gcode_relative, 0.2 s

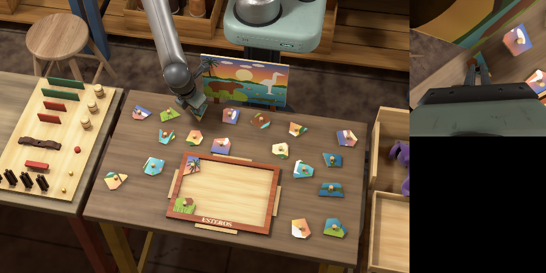R 408 -131 25, -24 14 -96, 50 87 0, 11. Base. Camera 1502 222 1480, -55 -17 -81, -22 97 -5

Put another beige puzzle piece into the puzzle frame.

G91 G1 X5.4 Y-2.8 Z16.0 A0.0 B0.0 C-0.3 S8.4
